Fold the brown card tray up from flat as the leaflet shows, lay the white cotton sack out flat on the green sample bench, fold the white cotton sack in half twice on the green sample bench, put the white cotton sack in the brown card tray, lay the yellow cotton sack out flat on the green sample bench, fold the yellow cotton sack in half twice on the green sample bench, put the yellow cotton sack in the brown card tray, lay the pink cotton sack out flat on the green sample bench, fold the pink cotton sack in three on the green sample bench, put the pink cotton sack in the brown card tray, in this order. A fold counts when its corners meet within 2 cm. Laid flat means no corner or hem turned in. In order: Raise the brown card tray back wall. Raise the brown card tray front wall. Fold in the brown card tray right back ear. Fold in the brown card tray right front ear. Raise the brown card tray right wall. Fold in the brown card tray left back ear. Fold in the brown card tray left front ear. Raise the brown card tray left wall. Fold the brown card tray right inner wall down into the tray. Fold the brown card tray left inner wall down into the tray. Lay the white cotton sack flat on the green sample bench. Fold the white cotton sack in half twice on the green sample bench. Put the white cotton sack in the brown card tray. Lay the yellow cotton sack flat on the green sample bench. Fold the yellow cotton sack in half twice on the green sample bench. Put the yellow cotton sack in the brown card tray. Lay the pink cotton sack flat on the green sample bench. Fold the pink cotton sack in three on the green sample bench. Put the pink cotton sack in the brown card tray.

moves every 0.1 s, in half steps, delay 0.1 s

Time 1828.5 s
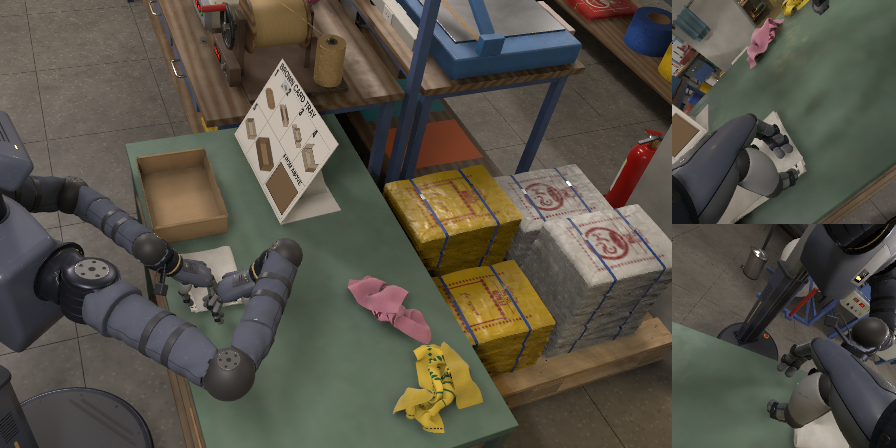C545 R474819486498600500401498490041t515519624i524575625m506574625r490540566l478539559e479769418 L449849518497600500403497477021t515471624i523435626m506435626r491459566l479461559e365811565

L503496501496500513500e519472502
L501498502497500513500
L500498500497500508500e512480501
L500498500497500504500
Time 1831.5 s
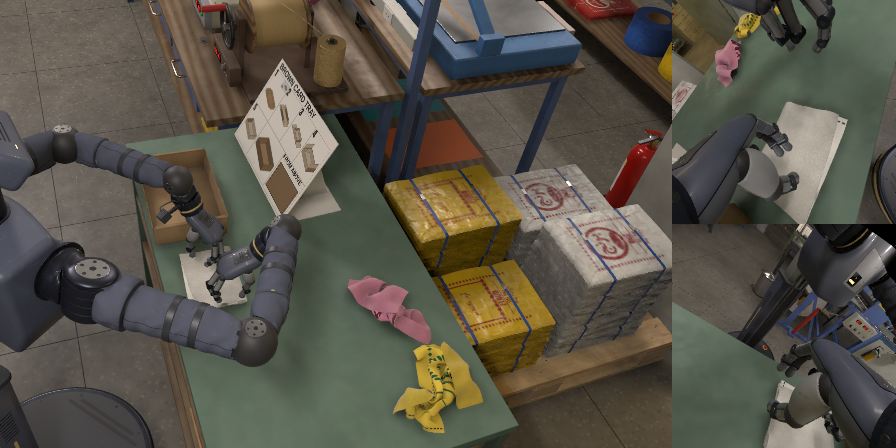C545 R471823503490599496404490474041t515519624i524575625m506574625r490540566l478539559e488776441 L448836542483598495405485528028t515475624i523432626m506432626r491459566l479461559e360785583

R515480416503524489500 L496510453503468485500t501484496i499509498m500508497r499500498l500500498
R510486441501518493500 L499512449503468485500t500497499i500502499m500502499r499500500l501500500
R506492468500508496500 L500516444504466487500t501491498i500505499m500505499r500500499l500500499
R503498487499502498500 L501520441507466487500t499507502i501495501m500496501r500500502l500500501e524546468
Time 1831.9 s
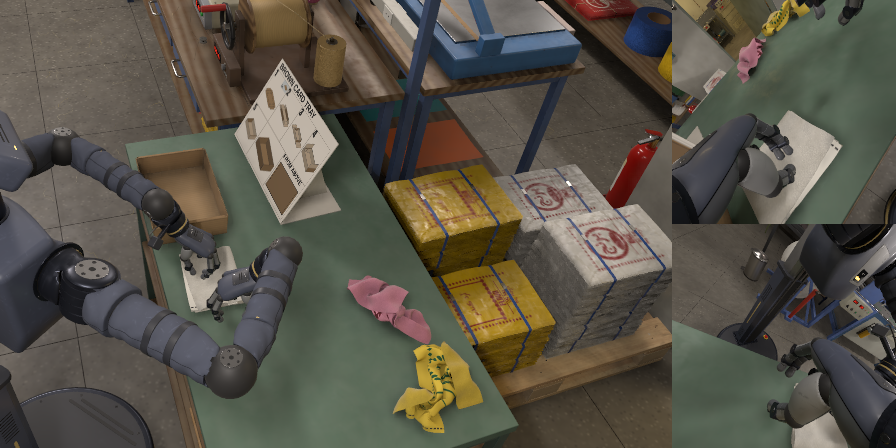C545 R474819487497600500401497489041t515519624i524575625m506574625r490540566l478539559e480769420 L448839531496600495400496504014t515466622i523438624m506437624r490459565l479461559e359787583

L501522441508466489500m500496501e527560457
R500500500 L503520445508468489500e528560450
L502520452506474490500t500503501e523558448
L502520468504484494500e511548461
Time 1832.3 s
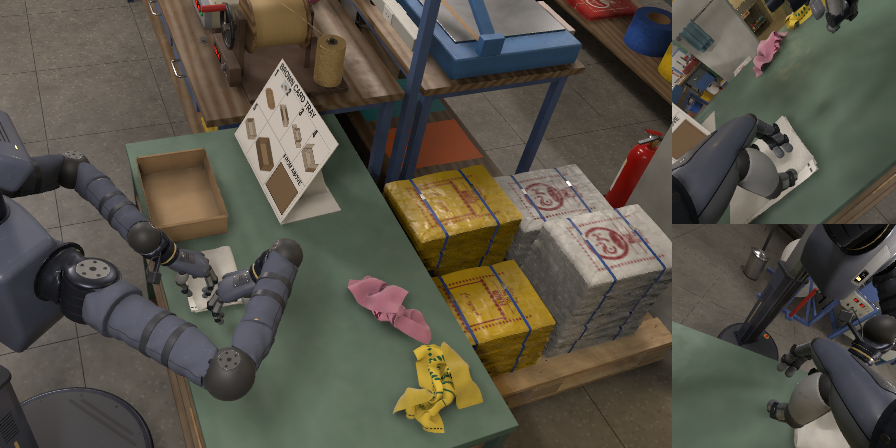C545 R475819486498600500401498489041t515519624i524575625m506574625r490540566l478539559e479769419 L449843519505600500402505479023t515472624i524434625m506434625r490459566l478461559e365798574

L500520487503492496500e502534477
L499522498e495528487
L498522501e493526490
L498518501e494518492
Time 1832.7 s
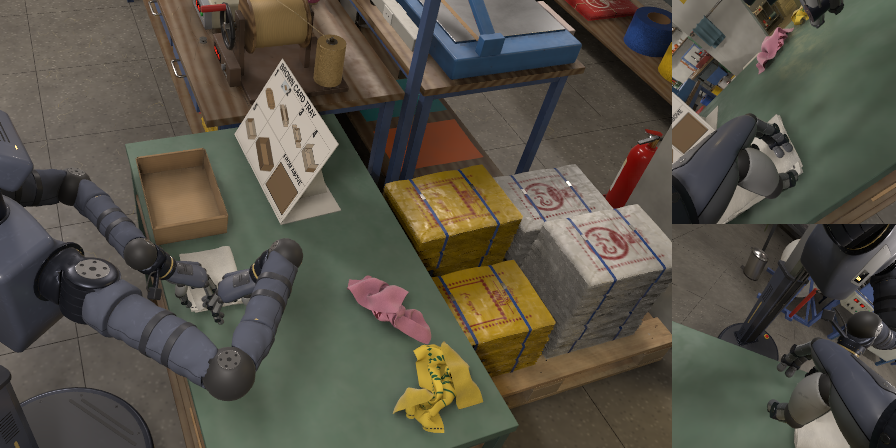C545 R475819486498600499401498489041t515519624i524575625m506574625r490540566l478539559e479769419 L449848516507600502404507474024t515473624i524434625m506434625r490459566l478461559e366807568

L500512500
hold
hold
hold
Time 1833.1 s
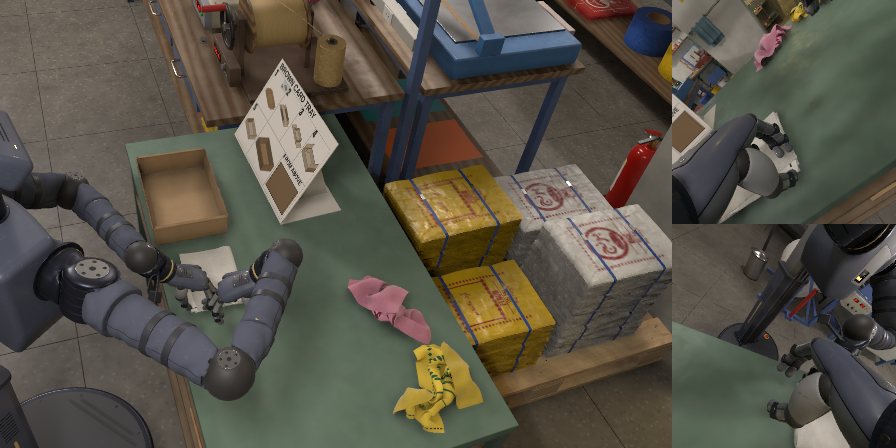C545 R474819486498600499401498489041t515519624i524575625m506574625r490540566l478539559e479768419 L449850516507600502404507474024t515473624i524434625m506434625r490459566l478461559e365809567

L498500501t500498499
Lt501493499i500502500m500502500r500500499
L496500500t501489498i499504499m500504499r500500497l501500497e496508497
L495500498e495516494
Lt500493498i499504499m500503499r500500497e494518492
L497500499m500503500r500500497l501499498e495518491
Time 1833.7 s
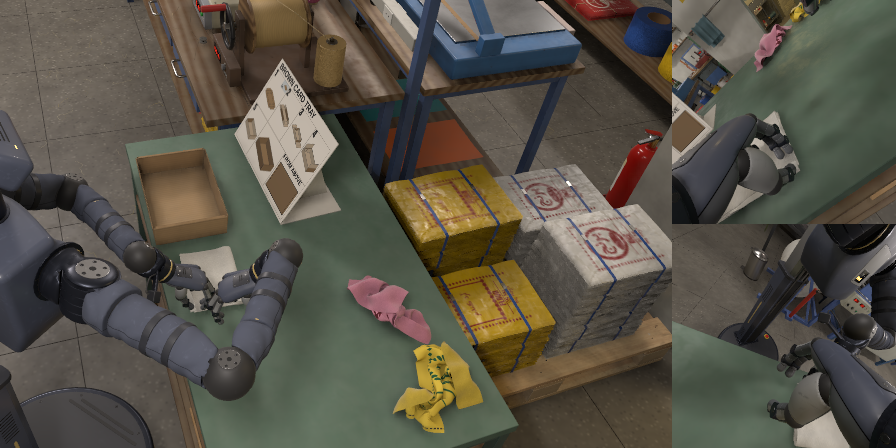C545 R474819486498600499401498489041t515519624i524575625m506574625r490540566l478539559e479769419 L448850516507600502404507474012t516463623i523437624m506437624r490460564l479461557e364811567

Li500502500l501499498e497510495
Lm500502500r500500497l500500498
Lt500498500i500502500r500500497l500500498
Lm500502499l500500498
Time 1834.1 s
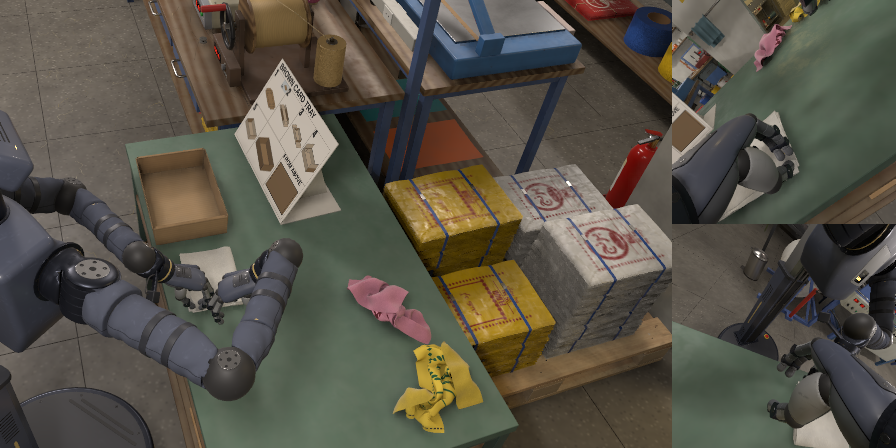C545 R475819486498600500401498489041t515519624i524575625m506574625r490540566l478539559e479769419 L448850516507600502404507474006t516460622i523440624m506439624r490460561l479460555e363813566

Lr500499497l500499498
Lt500500501m500501500l500499498
Lt500502501m500500501
Lt500503501i501500501m500499501r500499500l500500501
Lr500499502
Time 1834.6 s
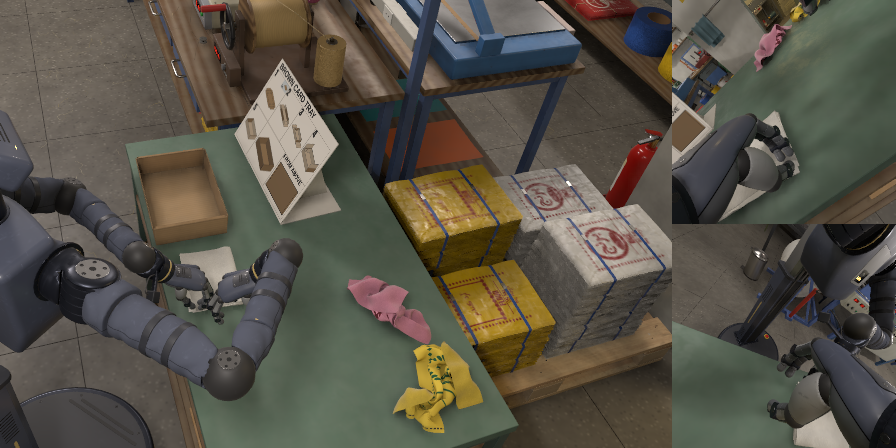C545 R474819486498600499401498489041t515519624i524575625m506574625r490540566l478539559e479769419 L448850516507600502404507474005t516461623i523441624m506441624r490459557l478459552e363813566

Lr500500503l501501503
Lr500501503
L500498500t500501501r500501503l501501502
L500494500i500499500l500500502
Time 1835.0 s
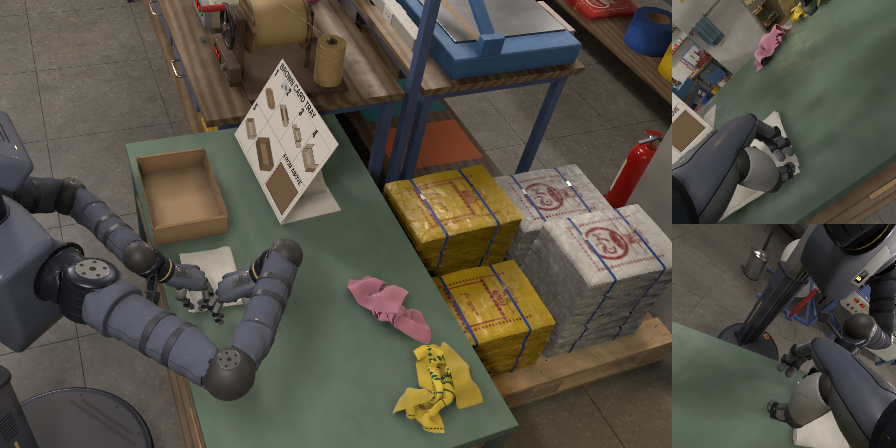C545 R474819486498600499401498489041t515519624i524575625m506574625r490540566l478539559e479769419 L448850516507600502404507474007t515462623i524441625m506440624r490459560l479460555e363813566

L500488500t500501501r500500502l500500502
L498484501l500500502
L497482499t500505500i500498500m500498501r500501503l500501503
L499480498r500501503
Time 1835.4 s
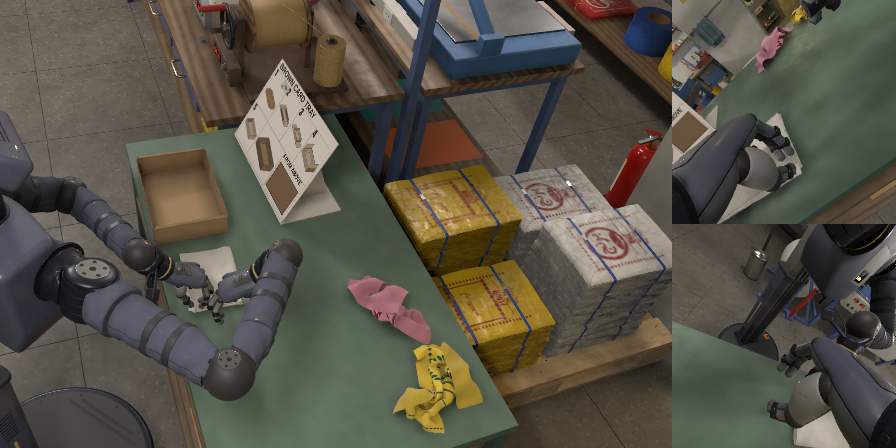C545 R475819486498600499401498489041t515519624i524575625m506574625r490540566l478539559e479769419 L448848516507600502404507474009t515463624i524440625m506440625r490459563l479460557e364812566

L500504500l500500502
hold
hold
hold
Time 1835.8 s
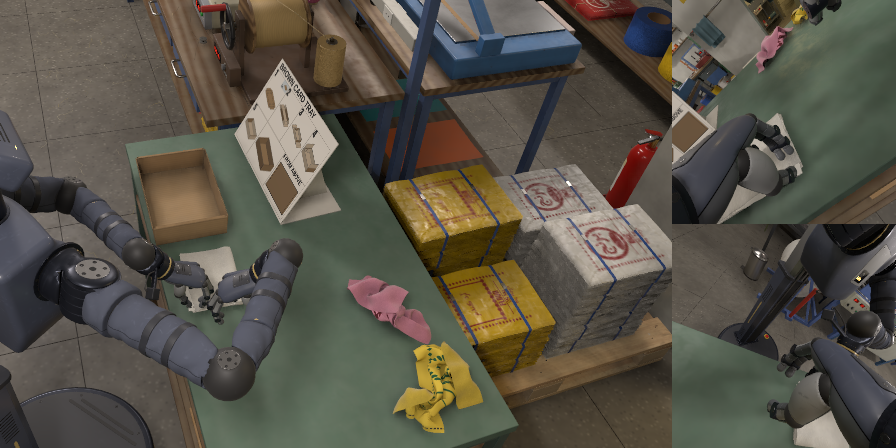C545 R475819486498600499401498489041t515519624i524575625m506574625r490540566l478539559e479769419 L448847516507600502404507474015t515468624i524438625m506438625r490460565l479461559e364812566

hold
L499486498
L499474498
L500480500
hold
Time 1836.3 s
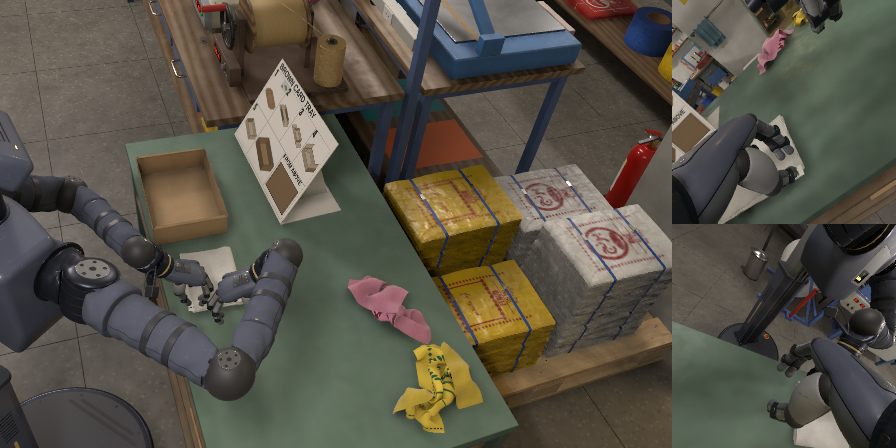C545 R475819486498600499401498489041t515519624i524575625m506574625r490540566l478539559e479769419 L448845516507600502404507474015t515468624i524438625m506438625r490460565l479461560e364811566

hold
L500500500
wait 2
R502500504500512500500t500499500i500501500m500501500 L500496509t500509500i500492500m500491500
R504502507498524501500 L501494520498502501500t500514500i500487500m500487500
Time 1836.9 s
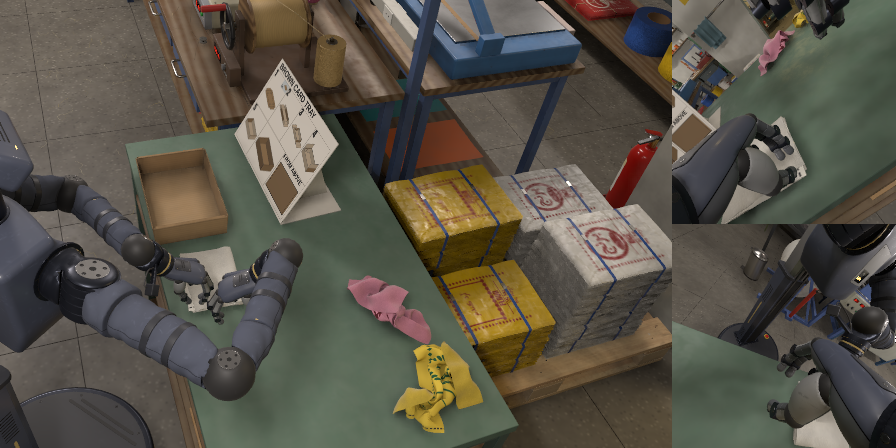C545 R475819486498600499401498489041t515519624i524575625m506574625r490540566l478539559e479769419 L448844516507600502404507474015t515468624i524438625m506438625r490460565l479461560e364811566

R505502511498538501500 L501490529496502502500t500512500
R508502512497550499500 L502486535495502503500e490472530
R509502513497554499500 L502486539496504505500i500498500e492456538
R509504513498554501500 L502486539496504505500e490462534
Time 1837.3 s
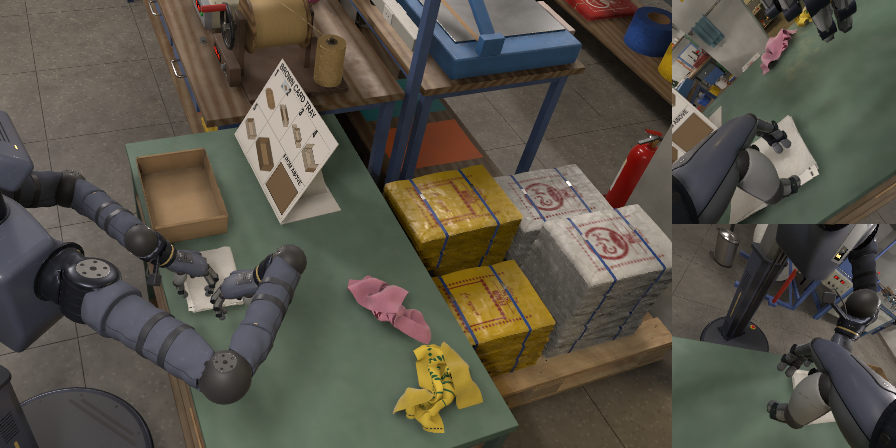C545 R476820488497600498401498516042t515518624i524575625m506575625r490540566l478539559e477767416 L448842522506600499403505475041t515481624i524425625m506425626r490460565l479461560e363808570

R509504513500554500500 L502486539495502503500e489466531
R509502513499554498500 L502484539495502503500e489460531
R509502513497554499500 L503484541496504505500e489464526
R507502514498554501500 L502486539496504505500e488466524
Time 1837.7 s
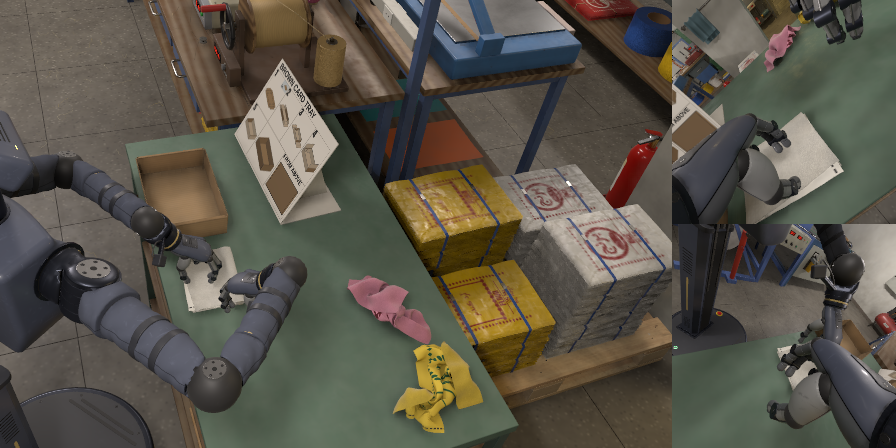C545 R478820491497600498416498555042t515518624i524575625m506575625r490540566l478539559e473765410 L449839530503600496403502477042t515482624i524425625m506425626r490460565l479461560e360799578

R509504513500554500500 L502486539495502503500e487460527
R509504513499554498500 L502486539495502503500e489468522
R506504517497554499500 L502486539496504502500
R504506521498554501500 L505488536496504502500
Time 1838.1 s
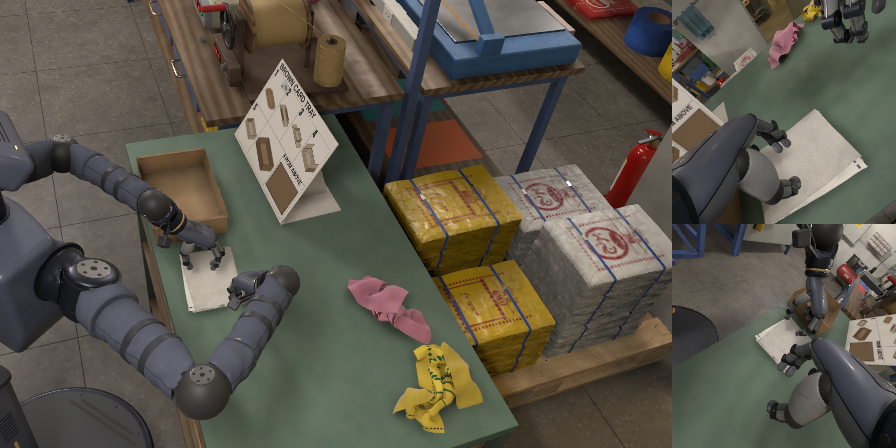C545 R480821494496600498445500584042t515518624i524575625m506575625r490540566l478539559e469763405 L449836539500600492402498480042t515482624i524425625m506425626r490460565l479461560e358792583

R498510526499554503500 L507494535497502504500
R492516533497554504500 L507498532496500502500
R490518537497554504500 L509500531496500502500
R486518539497554504500 L509502531
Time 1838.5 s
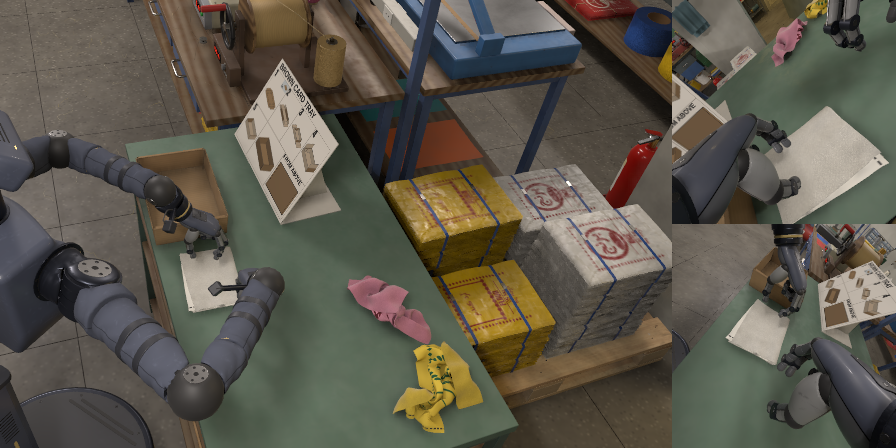C545 R480824500493600498483501599042t515518624i524575625m506575625r490540566l478539559e467760404 L451834546498599490402496482042t515482624i524425625m506425626r490460565l479461560e356791585

R484518539497554504500 L508502529498502501500
R484518539498554505500 L508502529498502501500
R486518539500554504500 L508502529496502502500
R488520538499554503500 L508502529
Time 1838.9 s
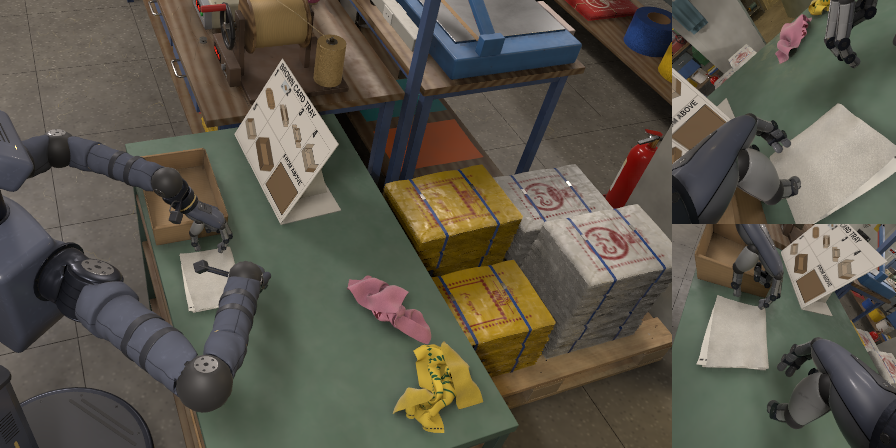C545 R477827508490599499518503598042t515518624i524575625m506575625r490540566l478539559e471760408 L452835552497599488402495483042t515482624i524425625m506425626r490460565l479461560e356791585

R488518538497556504500 L508502529498500501500
R489518539497556504500 L508500529498500501500
R487518540497556504500 L509500531498502501500
R488518538499554503500 L510502529498502501500
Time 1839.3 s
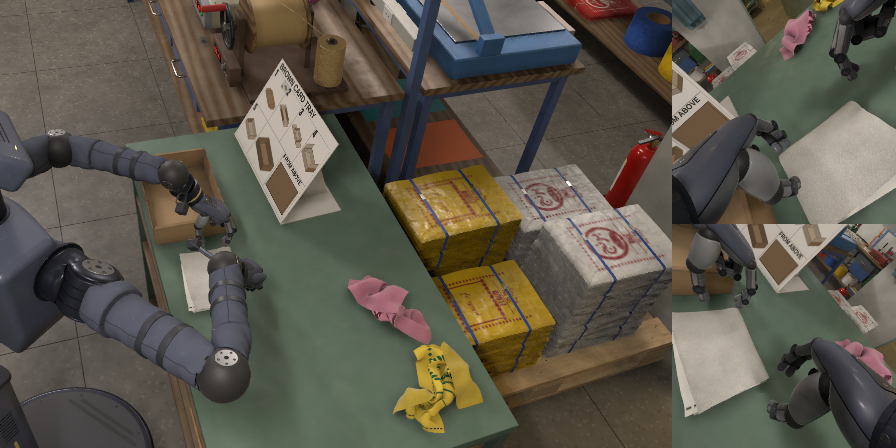C545 R474832517486599503560506580042t515518624i524575625m506575625r490540566l478539559e479767417 L455835559495599486402493483042t515482624i524425625m506425626r490460565l479461560e356791585

R490514530499544503500 L507502523498502501500
R492510520499530503500 L504500516
R495504512500516500500
R497500504500506500500
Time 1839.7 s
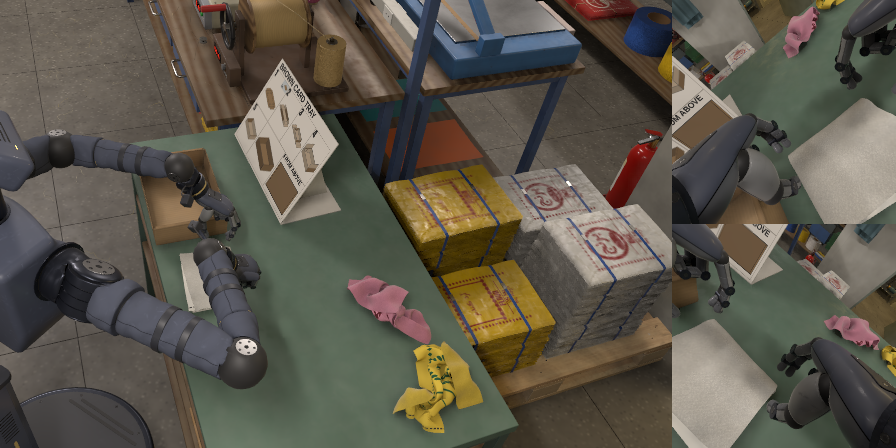C545 R472835524485599507582508557042t515518624i524575625m506575625r490540566l478539559e485776430 L456835564494599485401492485042t515482624i524425625m506425626r490460565l479461560e356790584

L500500500
hold
hold
hold
R502516504 L510516497498504501500e510498493
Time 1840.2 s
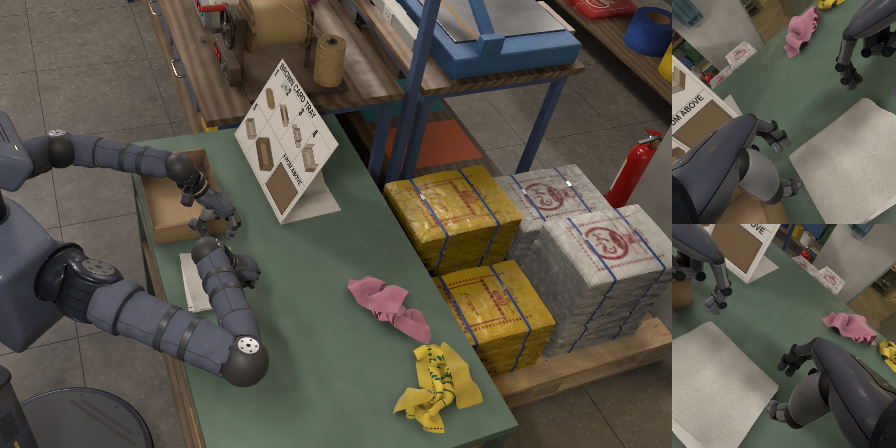C545 R472835524486599507584508554042t515518624i524575625m506575625r490540566l478539559e485777431 L456835564494599485401492485042t515482624i524425625m506425626r490460565l479461560e356790584

R506532508503502501500 L521532496498508501500e520494487
R510546511503504501500 L528544497497512499500e525500483
R511552508503504501500e503512514 L526548498497512499500e527512477
R505544506 L515544499
